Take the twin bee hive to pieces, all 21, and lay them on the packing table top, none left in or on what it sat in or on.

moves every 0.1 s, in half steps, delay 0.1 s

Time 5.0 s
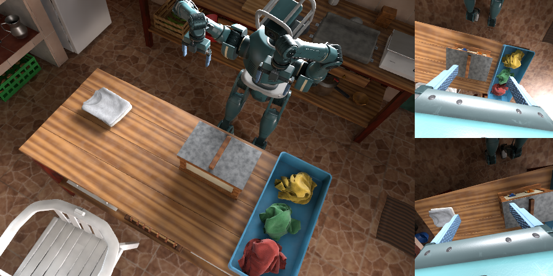C562 R505767491500600499587500451110e488747555 L580740433500600501587500451110e640722460

hold
hold
R509514482497500501497
R519530462492500503492
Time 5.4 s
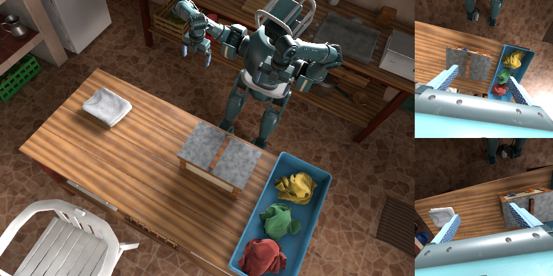C562 R505767491500600499587500451110e488747555 L580740433500600501587500451110e640722460

R528544444489500506500
R532550433486500508496
R537552426486500508500e507490460
R537552424486500508495
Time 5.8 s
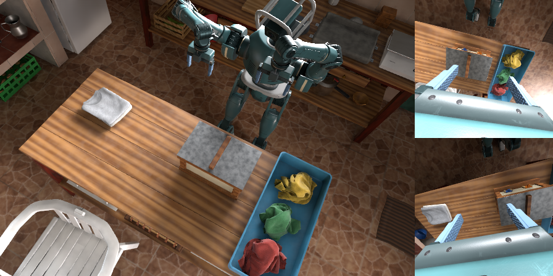C562 R510775481496600493587500451098e488747550 L580740433500600501587500451110e640722460

R539552425486500508500
R539552427487500506495
R539550427485498505500e517490449
R537548426485498507495
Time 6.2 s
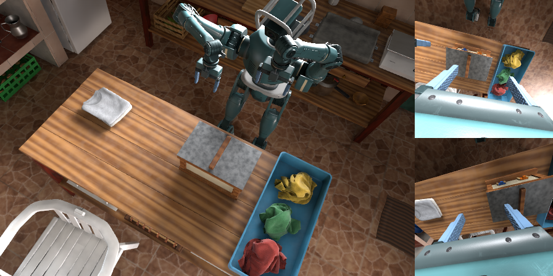C562 R518786465490598484587500451088e490745540 L580740433500600501587500451110e640722460

R538550429485500507500
R538556429486500508496
R538558429486500508500
R538556429485500507495
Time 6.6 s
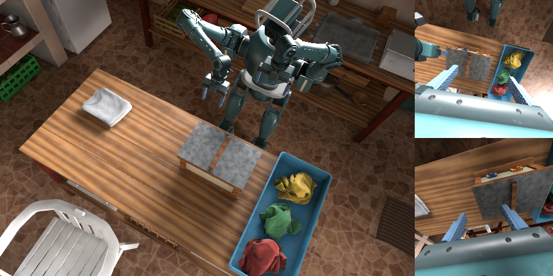C562 R526797450485596474587500451079e494744528 L580740433500600501587500451110e640722460

R536554428485500507500e532502437
R534552427485500507495
R532552427486500508500
R530556428487500506496
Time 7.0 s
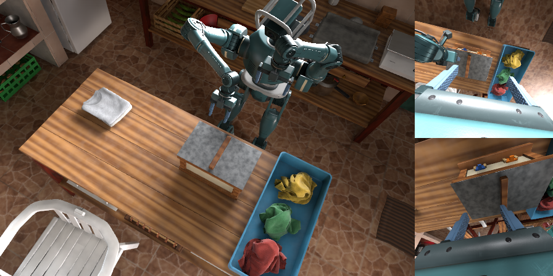C562 R534809433480591464587500452069e503746510 L580740433500600501587500451110e640722460

R523558428490500505500
R518560430492500505497
R512556436492500503500
R506552445495500502500
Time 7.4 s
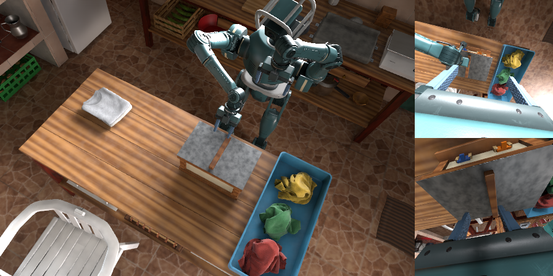C562 R539822419477588458588500452062e510752498 L580740433500600501587500451110e640722460

R503542454495500502500
R501532464
R502516479
R498506493498500499503
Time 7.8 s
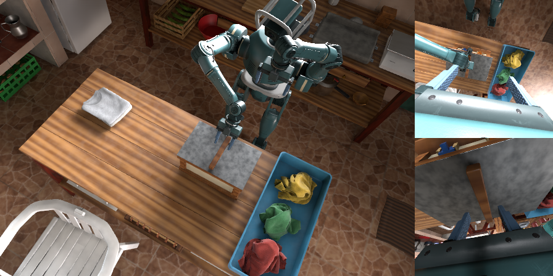C562 R540829411476587456587500452062e513757492 L580740433500600501587500451110e640722460

hold
R498498499499500502497
R500498500
hold
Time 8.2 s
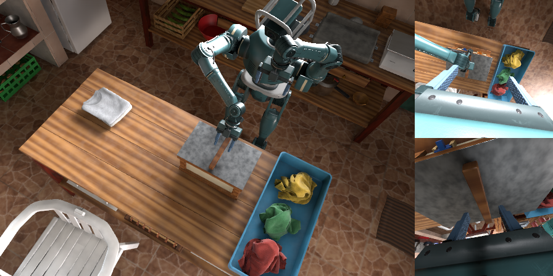C562 R540830410476586456587500452061e513758492 L580740433500600501587500451110e640722460

hold
R500500500
hold
R501502498
R498510495501500498503
R495518492501500498495
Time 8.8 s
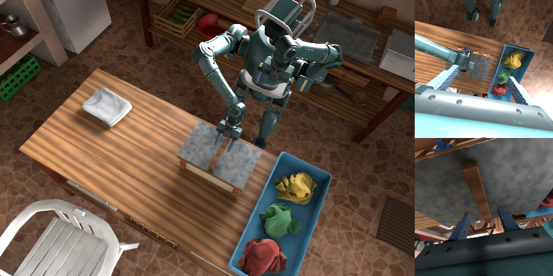C562 R540830410475586456587500452059e513758492 L580740433500600501587500451110e640722460

R492526488
R491528484500500500490e509514488
R491528484
R492524486
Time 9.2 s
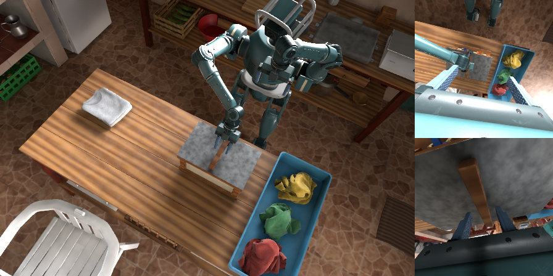C562 R538835407476587456587500451052e513761490 L580740433500600501587500451110e640722460

R493522491
R495516492
R498508495
R501502498500500500503
